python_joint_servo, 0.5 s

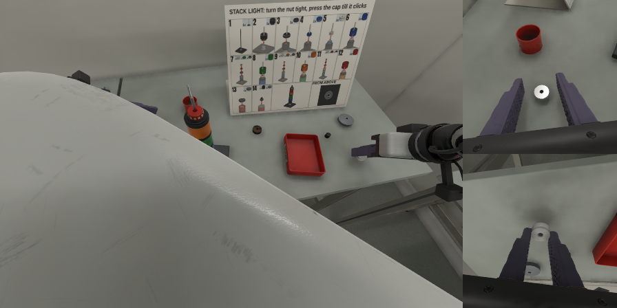R joints 51 34 -52 103 -129 84 23, 545 -121 42, 37 22 -90, -50 86 0, 27. L joints 83 129 -118 119 142 -27 -83, 305 463 39, 71 -32 -62, -41 -91 0, 50. Torso joints 322. Base. Head 35 60. Camera 125 38 474, 41 29 -87, 57 -82 0
right.servo_j([0.895, 0.592, -0.913, 1.803, -2.250, 1.474, 0.394])
right.gripper.move(0.027)
left.servo_j([1.447, 2.244, -2.054, 2.072, 2.476, -0.468, -1.456])
left.gripper.move(0.050)
torso.move(0.322)
base.move(0.000, 0.000, 0.000)
head.move(0.612, 1.048)

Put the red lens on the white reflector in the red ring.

right.servo_j([1.007, 0.613, -0.854, 1.870, -2.091, 1.600, 0.327])
right.gripper.move(0.022)
left.servo_j([1.284, 2.157, -1.791, 2.081, 2.419, -0.526, -1.268])
left.gripper.move(0.075)
